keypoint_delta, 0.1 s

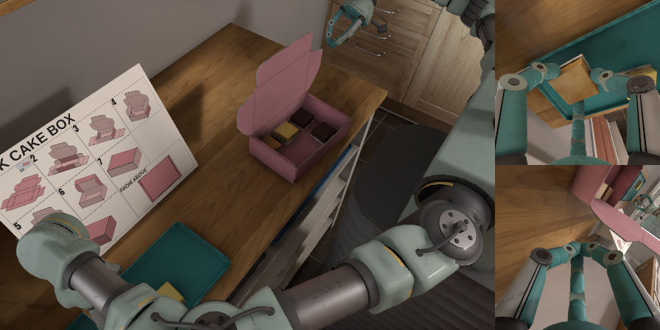R 256 672 987, -60 59 -55, -43 -81 -40, 0, tips 0 -3 146, 2 7 147, -8 4 146. L -274 756 261, 0 100 0, 55 0 84, 48, tips 0 27 146, 31 -15 147, -31 -16 147. Base. Camera 1686, 1 78 62, 100 -1 0

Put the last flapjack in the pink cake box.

R500500500515527514486473487t500523484i472479473m529484475 L521479521487499490515499508t500498500i491502498m509502498 B500500500
